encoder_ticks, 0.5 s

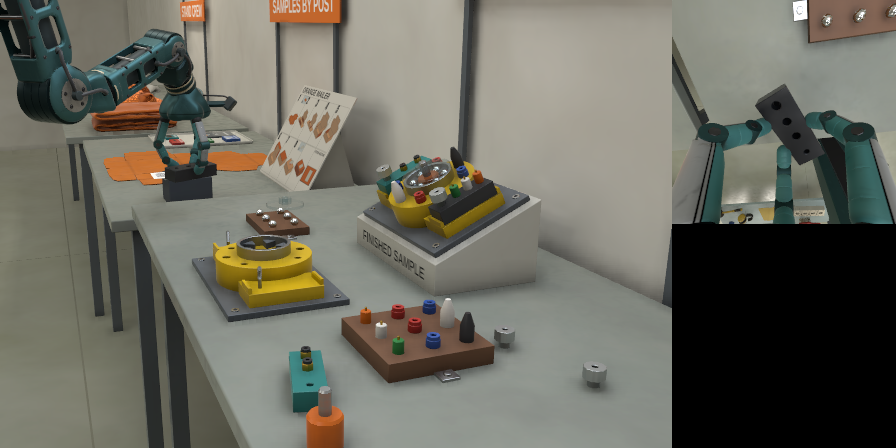R joints -48 7 104 9 -72 167, 339 312 117, 0 0 -100, -48 -88 0, 41, tips 0 -25 150, 32 18 153, -21 12 149. Torso joints 845. Base. Camera 303 -1194 400, 22 94 -27, 97 -22 0
1502,2133,3228,2150,1230,3950,41,0,-25,150,32,18,153,-21,12,149,845,0,0,2048

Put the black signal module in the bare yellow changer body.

1502,2141,3250,2148,1196,3955,26,0,-19,148,11,6,145,-12,8,145,845,0,0,2048
